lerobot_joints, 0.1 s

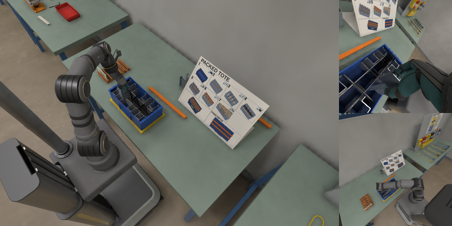R joints -48 10 -3 106 -18 84 140, 333 199 200, 0 18 -98, 1 -98 -18, 29, tips 13 16 104, 18 58 105, 3 58 105. Torso joints 585. Base. Camera 61 -450 1031, 36 39 -85, 74 -67 0
{"j1.pos": -48.5, "j2.pos": 9.7, "j3.pos": -2.8, "j4.pos": 105.9, "j5.pos": -18.0, "j6.pos": 83.9, "j7.pos": 140.0, "grip.pos": 37, "thumb_x.pos": 13.5, "thumb_y.pos": 15.7, "thumb_z.pos": 104.5, "index_x.pos": 18.1, "index_y.pos": 57.7, "index_z.pos": 105.4, "middle_x.pos": 3.0, "middle_y.pos": 57.8, "middle_z.pos": 105.0, "t1.pos": 585.3, "forward.pos": 0.0, "left.pos": 0.0, "turn_left.pos": 0.0}

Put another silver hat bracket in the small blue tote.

{"j1.pos": -48.9, "j2.pos": 10.3, "j3.pos": -2.4, "j4.pos": 105.7, "j5.pos": -17.7, "j6.pos": 83.6, "j7.pos": 140.7, "grip.pos": 18, "thumb_x.pos": 14.5, "thumb_y.pos": 34.6, "thumb_z.pos": 100.4, "index_x.pos": 17.5, "index_y.pos": 45.5, "index_z.pos": 102.0, "middle_x.pos": 3.3, "middle_y.pos": 51.4, "middle_z.pos": 102.7, "t1.pos": 585.3, "forward.pos": 0.0, "left.pos": -0.2, "turn_left.pos": 0.0}
